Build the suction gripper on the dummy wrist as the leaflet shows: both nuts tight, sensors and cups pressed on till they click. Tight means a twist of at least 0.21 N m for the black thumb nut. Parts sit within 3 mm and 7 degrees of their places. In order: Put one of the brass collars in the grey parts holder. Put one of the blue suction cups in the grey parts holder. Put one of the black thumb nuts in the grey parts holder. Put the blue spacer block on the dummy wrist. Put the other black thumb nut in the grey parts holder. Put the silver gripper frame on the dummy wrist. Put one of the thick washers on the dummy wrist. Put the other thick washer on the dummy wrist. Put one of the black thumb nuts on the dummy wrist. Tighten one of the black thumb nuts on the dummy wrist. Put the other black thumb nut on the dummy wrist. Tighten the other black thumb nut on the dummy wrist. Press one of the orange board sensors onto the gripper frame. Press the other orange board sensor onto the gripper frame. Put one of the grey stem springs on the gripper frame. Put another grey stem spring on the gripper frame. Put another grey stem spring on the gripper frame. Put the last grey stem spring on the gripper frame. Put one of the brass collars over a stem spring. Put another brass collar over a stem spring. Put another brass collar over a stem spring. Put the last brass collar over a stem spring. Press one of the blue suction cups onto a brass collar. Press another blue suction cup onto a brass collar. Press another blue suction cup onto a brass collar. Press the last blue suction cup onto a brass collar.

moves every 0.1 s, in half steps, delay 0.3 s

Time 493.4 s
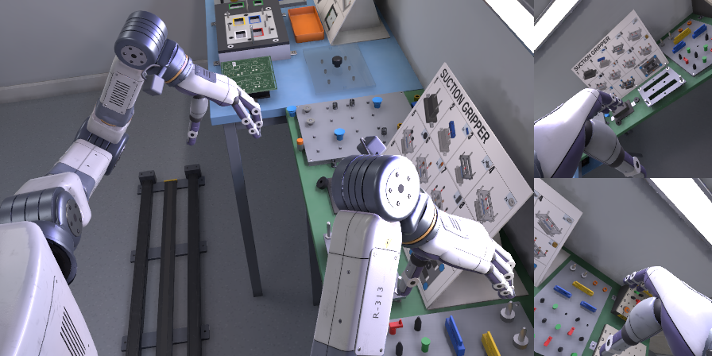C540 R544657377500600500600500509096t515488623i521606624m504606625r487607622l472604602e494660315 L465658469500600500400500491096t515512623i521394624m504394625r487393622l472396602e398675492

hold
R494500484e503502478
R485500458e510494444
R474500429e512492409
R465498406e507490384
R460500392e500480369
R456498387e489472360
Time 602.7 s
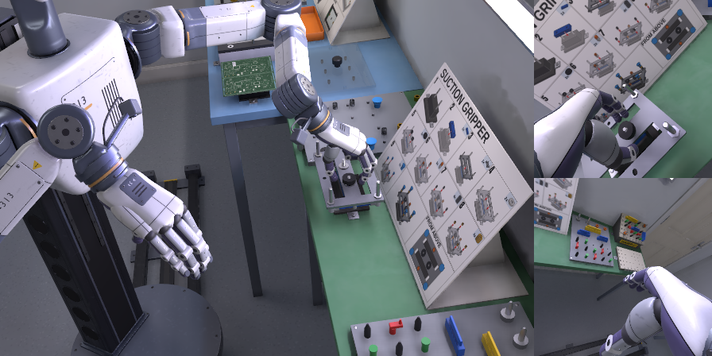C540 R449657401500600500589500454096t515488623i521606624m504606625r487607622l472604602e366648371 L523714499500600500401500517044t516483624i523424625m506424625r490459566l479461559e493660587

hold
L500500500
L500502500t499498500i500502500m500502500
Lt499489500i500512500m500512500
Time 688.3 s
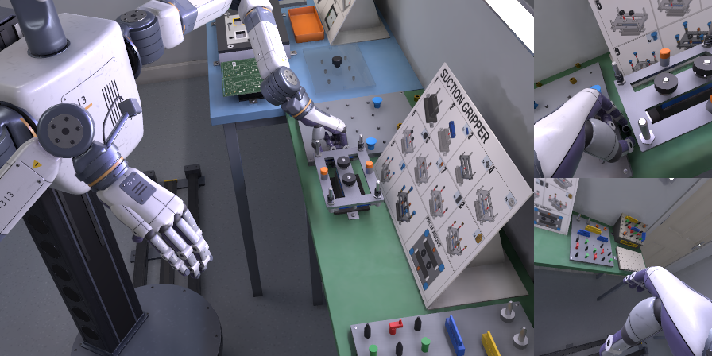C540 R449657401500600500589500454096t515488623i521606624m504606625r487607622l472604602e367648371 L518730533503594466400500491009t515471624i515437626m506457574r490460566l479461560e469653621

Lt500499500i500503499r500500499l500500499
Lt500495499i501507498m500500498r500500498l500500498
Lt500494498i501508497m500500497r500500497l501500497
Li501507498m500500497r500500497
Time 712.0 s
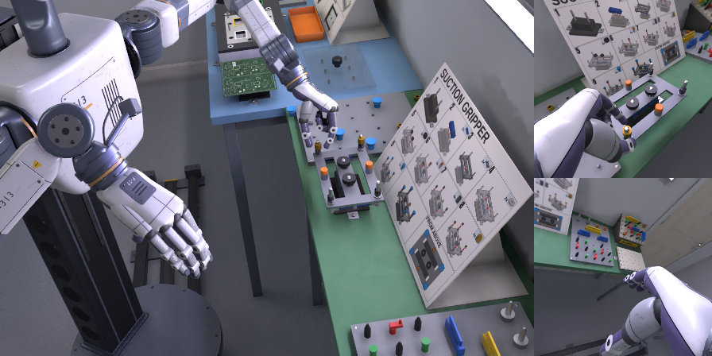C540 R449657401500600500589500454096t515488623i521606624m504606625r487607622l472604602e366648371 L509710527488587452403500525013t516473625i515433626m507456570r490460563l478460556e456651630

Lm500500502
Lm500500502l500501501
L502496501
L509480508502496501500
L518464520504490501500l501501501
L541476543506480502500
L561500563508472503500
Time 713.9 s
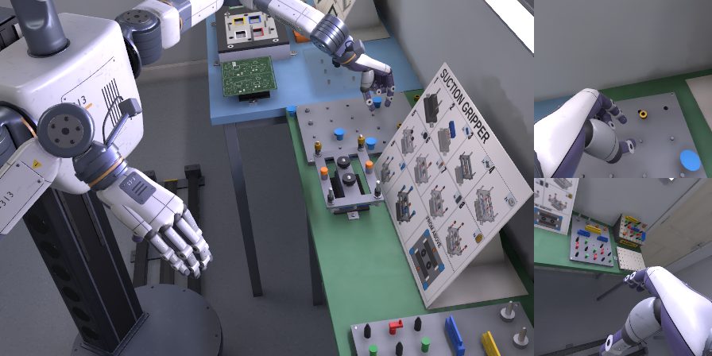C540 R449657401500600500589500454096t515488623i521606624m504606625r487607622l472604602e366648371 L552715569509595470409495458015t515474625i515432626m506457574r490460566l479461560e461652627

L579520576515464503500
L574520572512466503500
L558522557511472502500
L541524540507480500500
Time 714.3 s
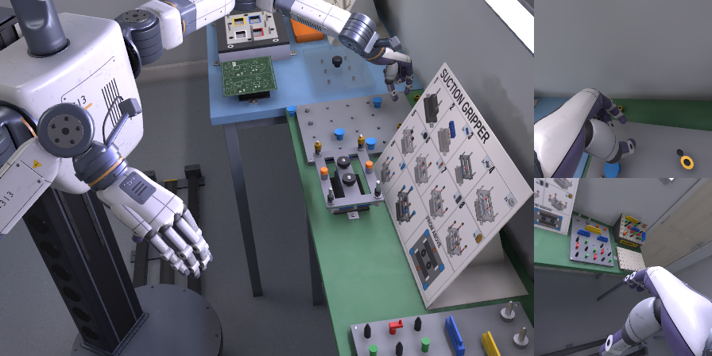C540 R449657401500600500589500454096t515488623i521606624m504606625r487607622l472604602e366648371 L568719586512597480423496436015t515474625i515432626m506457574r490460566l479461560e470653620

L519516518
L507506507503496499500
hold
hold
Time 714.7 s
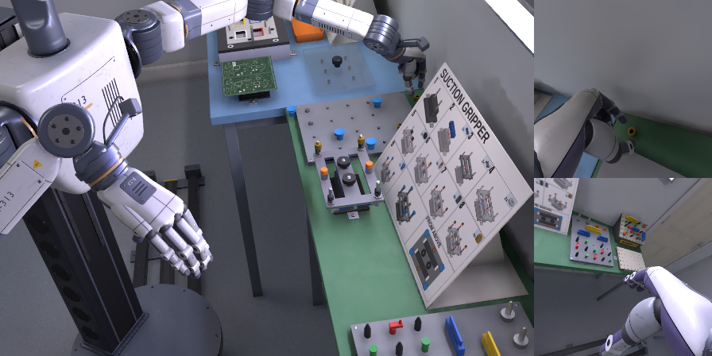C540 R449657401500600500589500454096t515488623i521606624m504606625r487607622l472604602e366648371 L579724597513598488436499423015t515474625i515432626m506457574r490460566l479461560e479656611

hold
L501516498
L502532497
L502538497
L501528498501502498500
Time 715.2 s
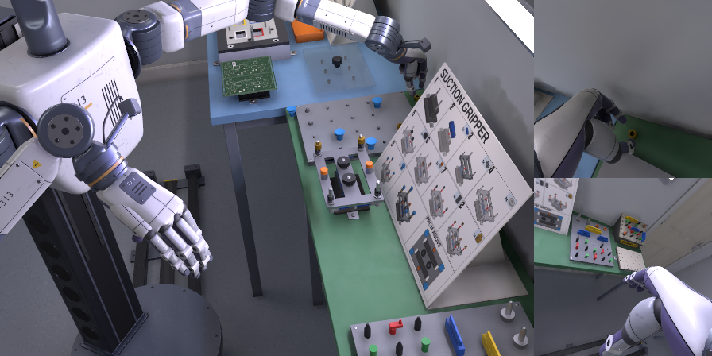C540 R449657401500600500589500454096t515488623i521606624m504606625r487607622l472604602e366648371 L579724597513599489436500423015t515474625i515432626m506457574r490460566l479461560e480656609

L500516500
hold
Lt500501500
Lt499495500i500506500
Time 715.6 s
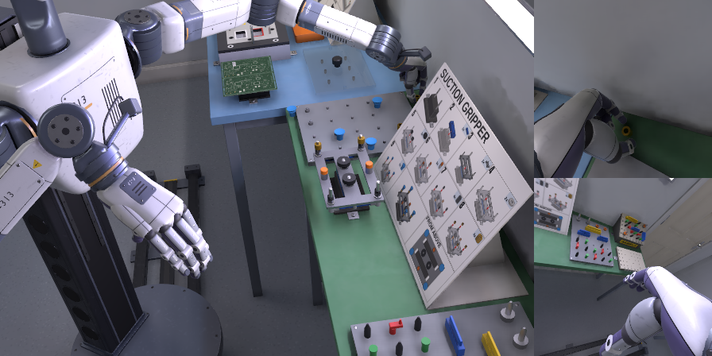C540 R449657401500600500589500454096t515488623i521606624m504606625r487607622l472604602e366648371 L580730596513599489436500423015t515474625i515432626m506457574r490460566l479461560e481658608

hold
Li500506500
Lt500494500i500505500
Lt500498499i500502499
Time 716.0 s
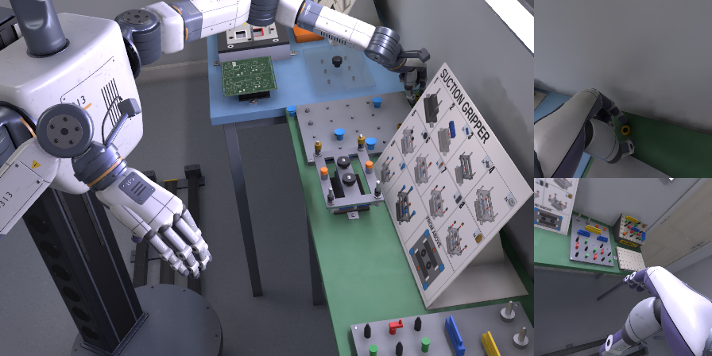C540 R449657401500600500589500454096t515488623i521606624m504606625r487607622l472604602e366648371 L580730596514598489436501424014t515474624i515433626m506457574r490460566l479461560e481658608

Lt500493498i501507498m500500499r500499499l500499499
Lt501489497i502510497m500500497r500500497l501500497
Lt501487497i502511497l501500497
Lm500500497r500500497l501500497
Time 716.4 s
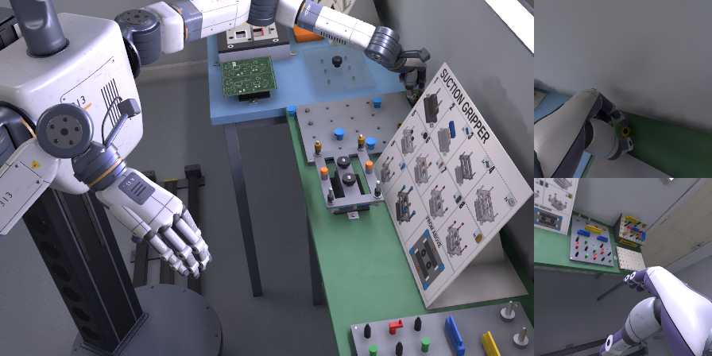C540 R449657401500600500589500454096t515488623i521606624m504606625r487607622l472604602e366648371 L579730596514598489436501424006t515470625i516440626m506457574r490460566l479461560e481658608

L501500503m500500497r500500497l500500497
L501494503t501490497m500500497r500500497
L502486501t501491497i501508497m500500497r500500497l500500498
L500478500t500495499i500505499m500500497r500500497l500499498
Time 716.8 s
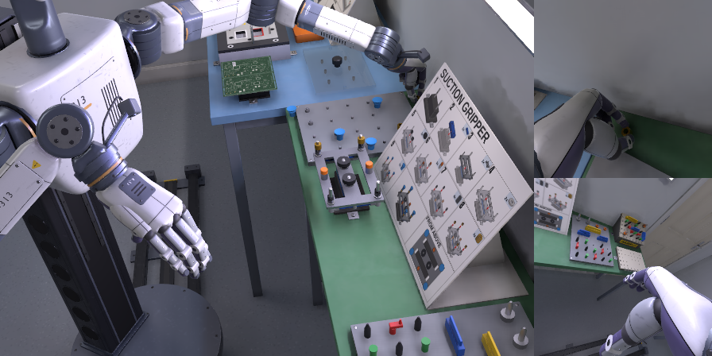C540 R449657401500600500589500454096t515488623i521606624m504606625r487607622l472604602e366648371 L580730596514598489436501424003t516467624i517442625m506457571r490460563l479461557e481659608

L498482499t500497499i500503499r500499498
Lr500498500l500499500
Lm500500501
Lt501496499l500500501
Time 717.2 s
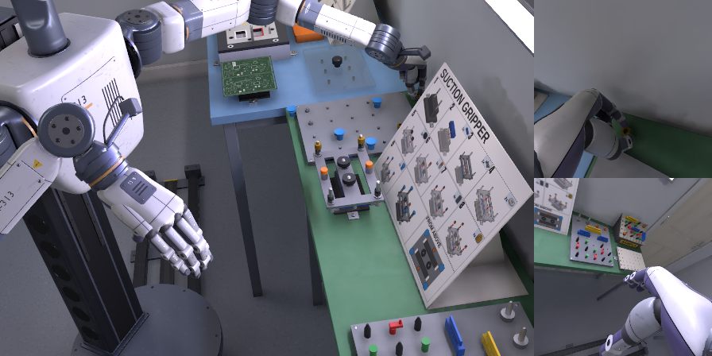C540 R449657401500600500589500454096t515488623i521606624m504606625r487607622l472604602e366648371 L580728597514598489436501423003t515467624i516442625m506456567r490460559l479461554e480658609

hold
L493494488
L483482472500504500500
L470474445500510500500e489482517
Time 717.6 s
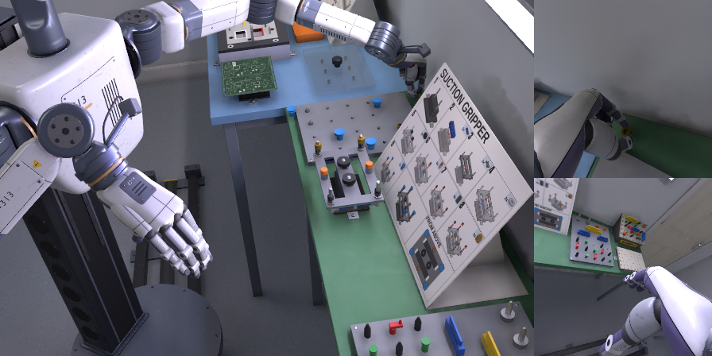C540 R449657401500600500589500454096t515488623i521606624m504606625r487607622l472604602e366648371 L580727597514598489436501423004t515468624i516441625m506456567r490459559l479460554e480657609

L455472424500514500500e484478520
L445474407499516502500
L441474402499516502500t501495499i501505499
L442476400500516500500t501494498i501506498
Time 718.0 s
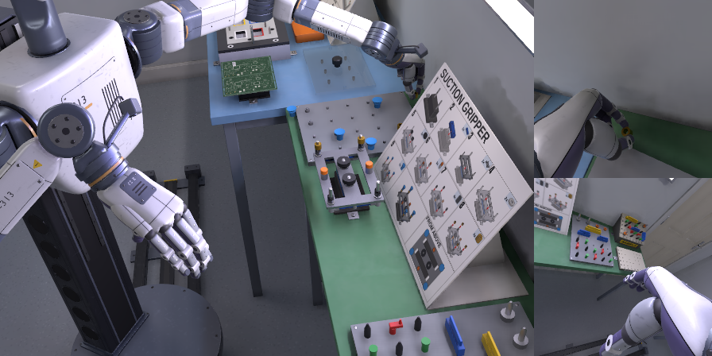C540 R449657401500600500589500454096t515488623i521606624m504606625r487607622l472604602e366648371 L577724591514598489433501425004t515468624i516441625m506456567r490459559l478460554e479656611

L441476399500516500500t501493499i501507498m500499499r499499499l500499499
L443474398499516502500t501493498m500499498r499499498
L443474398499518502500t501492498i501508497m500500497l500499498
L447474396499518502500m500500497r500499498e518490481
